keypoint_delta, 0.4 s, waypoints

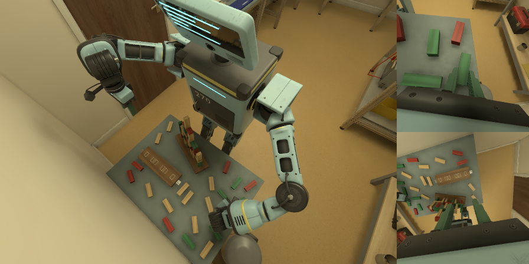R -287 557 428, 0 100 0, -76 0 65, 44. L 172 984 131, 54 74 39, 58 0 -81, 24. Base. Camera 1009, -2 87 50, 100 3 0

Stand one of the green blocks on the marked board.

R500500500 L492432492444520542435521505 B500500500
